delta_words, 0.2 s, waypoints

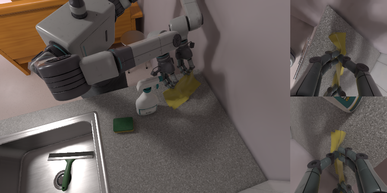R 129 608 385, 34 86 -38, -58 51 64, 0, tips 0 -7 145, 12 5 147, -12 5 146. L 219 608 468, 34 86 -37, 58 -50 -64, 0, tips 0 6 146, 12 -6 147, -12 -7 147. Camera 1602, -1 88 47, 100 1 0

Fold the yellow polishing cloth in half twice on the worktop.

R left 15 down 29 away 17 tipaway 0t500512494i500490496m500490496 L left 15 down 29 away 17 tipaway 0t500486493i500511495m500509496
